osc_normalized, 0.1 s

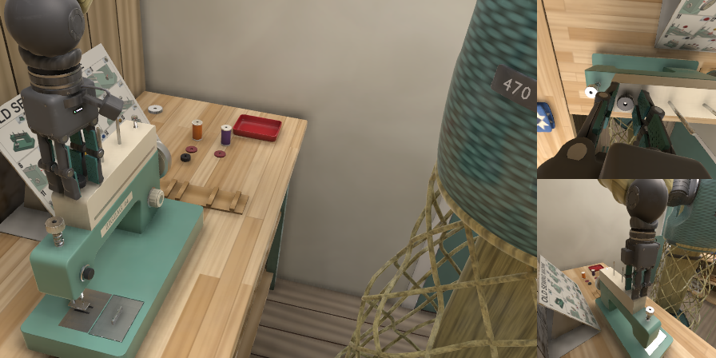R 599 -358 269, 0 0 -100, -79 -61 0, 35. Base. Camera 634 266 694, -41 -70 -58, -89 45 9

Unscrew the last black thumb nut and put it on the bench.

[-0.007, -0.001, -0.002, 0.000, 0.000, -0.311, 0.38, 0.000, 0.000, 0.000]
